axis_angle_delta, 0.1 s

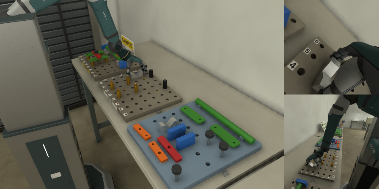R 165 -538 899, 0 1 -100, 16 -99 -1, 91, tips 15 -5 125, 24 102 125, 7 101 125. Base. Camera -1003 -234 1529, 81 -23 -54, -31 -95 -6

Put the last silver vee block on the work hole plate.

position: 0.0 0.0 0.1; rotation: -0.23 0.80 -0.55 0.1; gripper: 9.3; thumb: 0.0 -0.3 0.0; index: -0.1 -0.1 0.0; middle: 0.0 0.0 0.0
base: 0.0 0.0 0.0
